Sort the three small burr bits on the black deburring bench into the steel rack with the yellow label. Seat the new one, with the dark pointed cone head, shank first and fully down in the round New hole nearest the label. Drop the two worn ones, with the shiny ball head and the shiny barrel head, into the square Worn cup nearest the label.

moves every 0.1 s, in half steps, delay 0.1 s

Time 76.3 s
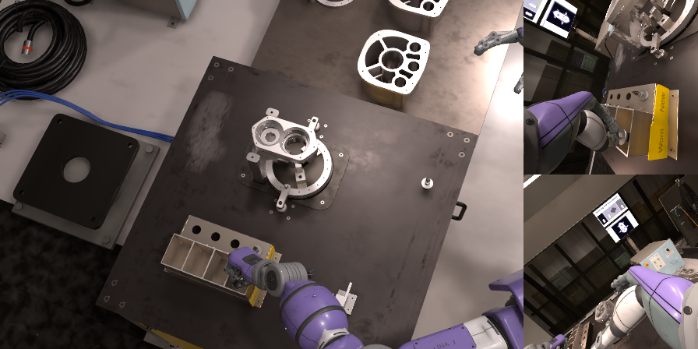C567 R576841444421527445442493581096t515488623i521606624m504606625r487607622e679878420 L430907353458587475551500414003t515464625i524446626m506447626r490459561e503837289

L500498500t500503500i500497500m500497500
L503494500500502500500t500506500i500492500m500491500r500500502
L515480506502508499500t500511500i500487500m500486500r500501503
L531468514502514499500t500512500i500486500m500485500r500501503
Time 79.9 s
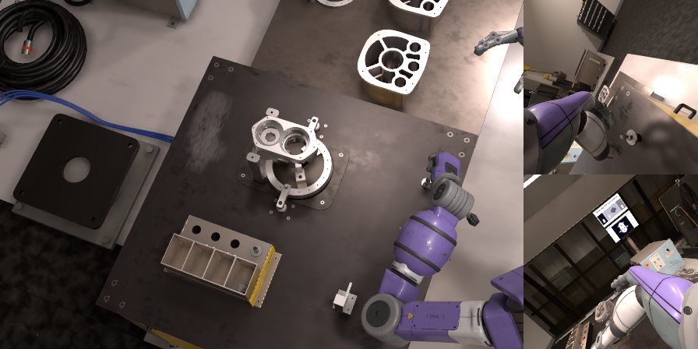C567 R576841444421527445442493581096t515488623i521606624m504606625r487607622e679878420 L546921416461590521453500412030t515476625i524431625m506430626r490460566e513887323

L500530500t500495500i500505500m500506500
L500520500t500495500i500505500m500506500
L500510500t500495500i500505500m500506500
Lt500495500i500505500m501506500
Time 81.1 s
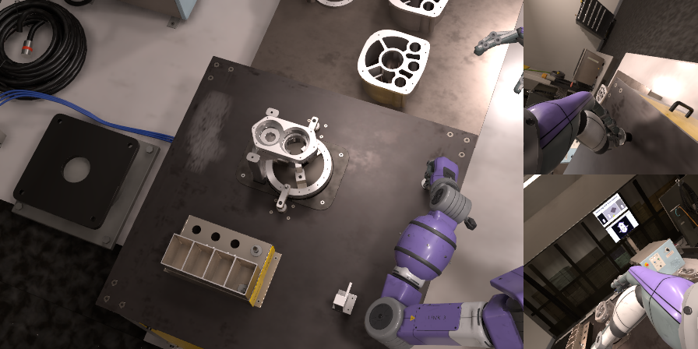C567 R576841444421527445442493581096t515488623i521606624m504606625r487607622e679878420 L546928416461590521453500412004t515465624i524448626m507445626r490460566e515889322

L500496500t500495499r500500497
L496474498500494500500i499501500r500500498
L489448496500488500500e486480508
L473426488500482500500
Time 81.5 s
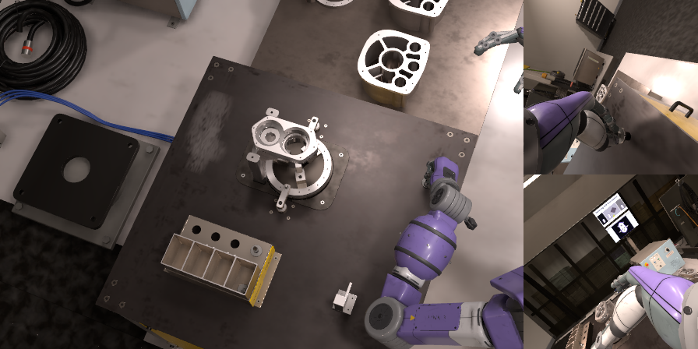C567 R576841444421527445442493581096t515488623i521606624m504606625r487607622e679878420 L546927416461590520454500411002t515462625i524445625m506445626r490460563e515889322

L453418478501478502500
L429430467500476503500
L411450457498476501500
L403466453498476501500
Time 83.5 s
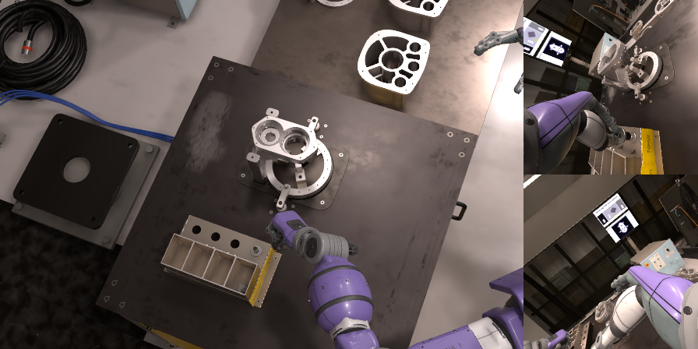C567 R576841444421527445442493581096t515488623i521606624m504606625r487607622e679878420 L452894370455588484534500406001t514462625i524446625m506446626r490459561e505830287

L417512461500478503500
L440534471
L464550483
L484558492
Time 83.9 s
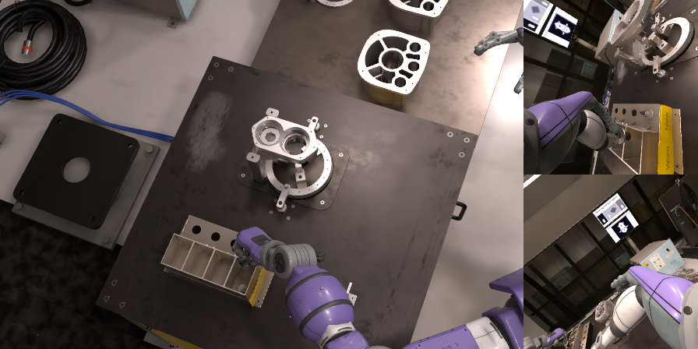C567 R576841444421527445442493581096t515488623i521606624m504606625r487607622e679878420 L435897361457587478546500411001t514462625i524446625m506446626r490459561e503835288

L493550498
L499532498
L499512498
hold
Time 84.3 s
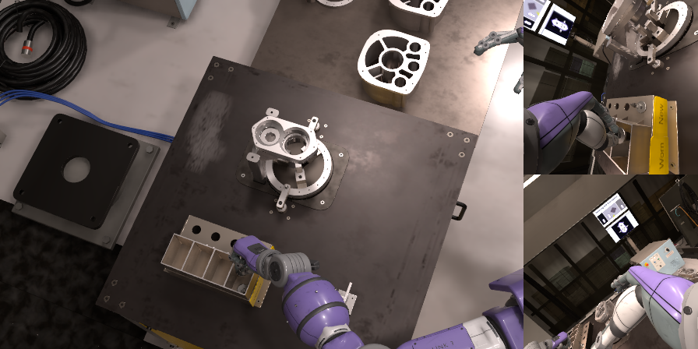C567 R576841444421527445442493581096t515488623i521606624m504606625r487607622e679878420 L433907360457587477546500411001t514462625i524446625m506446626r490459561e503840290

hold
L501500502t500497499i500501500m500503499
L501502502t500499500i500501500m500501500
Lt500501500i500499500m500499500
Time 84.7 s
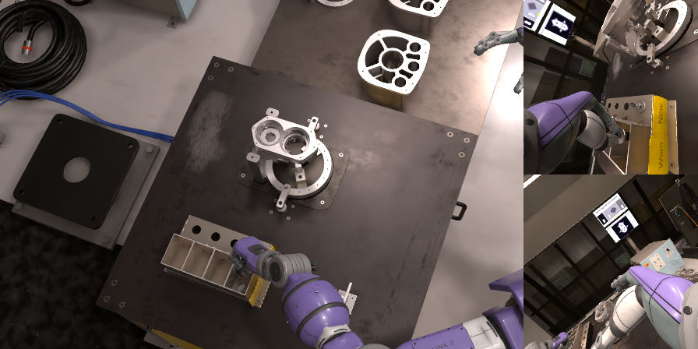C567 R576841444421527445442493581096t515488623i521606624m504606625r487607622e679878420 L432907360456587477546500411002t514462625i524446625m506446626r490459561e503840290

L500500500500498500500t500501500i500498500m500499500
Lt500502500i500497500m500498500
L500494500t500503500i500497500m500497500
L503480498t500505500i500494500m500493500r500500501
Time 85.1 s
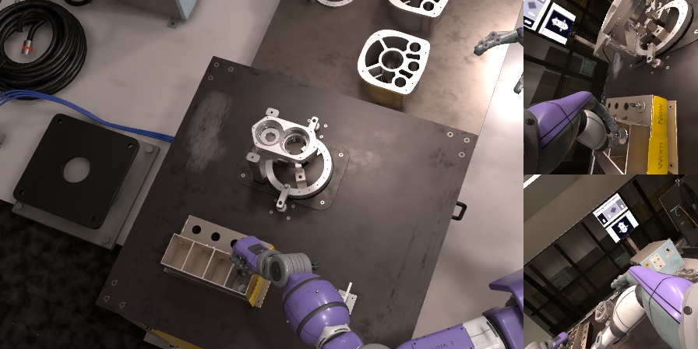C567 R576841444421527445442493581096t515488623i521606624m504606625r487607622e679878420 L433907360456587477547500412005t514464625i524444625m506444626r490459561e503841290

L508460497t500510499i500489500m500489499r500500503
L522444493t500512499i500486500m500486499
L537434489m500490499r500500503
L549436485
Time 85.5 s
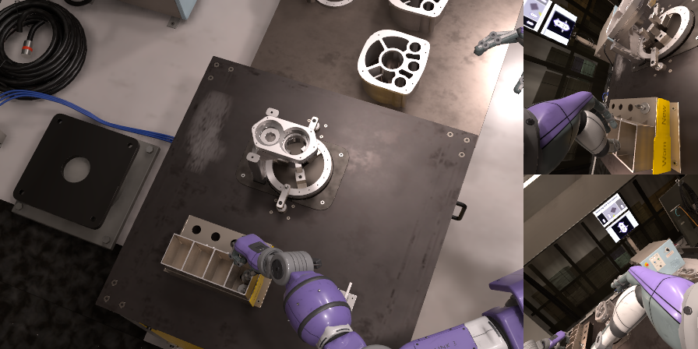C567 R576841444421527445442493581096t515488623i521606624m504606625r487607622e679878420 L434900359456587477547500412024t514473624i524434625m506433626r490459564e503834288

L553446484t501502500r500500502
L546460485
L534472489
L519486493
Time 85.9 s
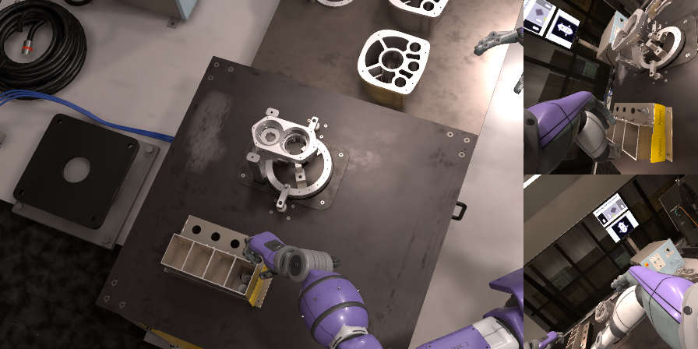C567 R576841444421527445442493581096t515488623i521606624m504606625r487607622e679878420 L444889356456587477547501412035t515478624i524428625m506428625r490459566e508819284

hold
hold
hold
hold
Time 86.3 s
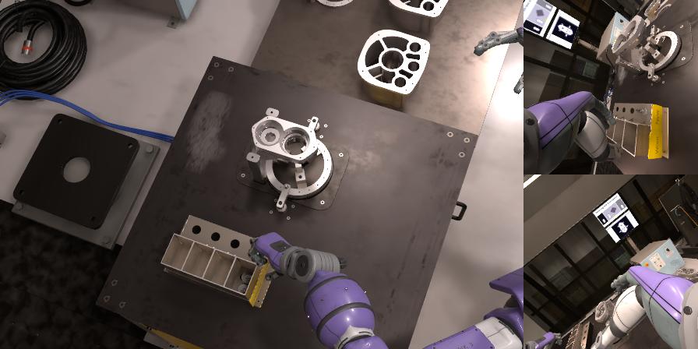C567 R576841444421527445442493581096t515488623i521606624m504606625r487607622e679878420 L447887355456587477547500412035t515478624i524428625m506428625r490459566e510816283

hold
hold
hold
hold
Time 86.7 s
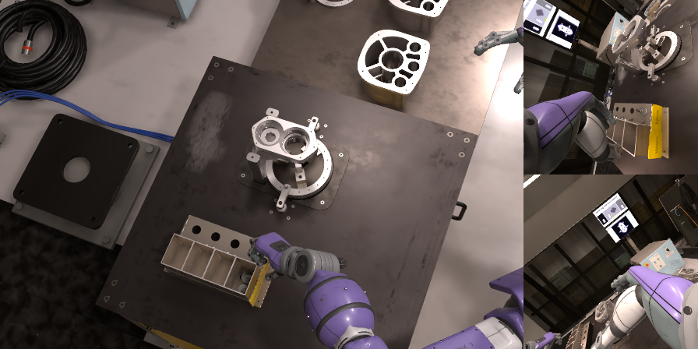C567 R576841444421527445442493581096t515488623i521606624m504606625r487607622e679878420 L447887355456587477547500412035t515478624i524428625m506428625r490459566e510816283

hold
hold
hold
hold
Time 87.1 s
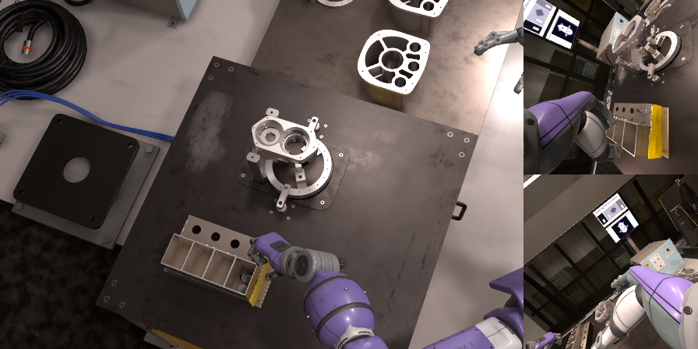C567 R576841444421527445442493581096t515488623i521606624m504606625r487607622e679878420 L447887355456587477547500412035t515478624i524428625m506428625r490459566e510816283

hold
hold
hold
hold
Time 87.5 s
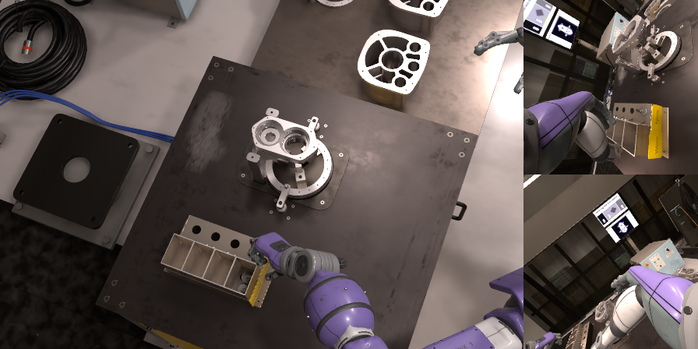C567 R576841444421527445442493581096t515488623i521606624m504606625r487607622e679878420 L447887355456587477547500412035t515478624i524428625m506428625r490459566e510816283

done
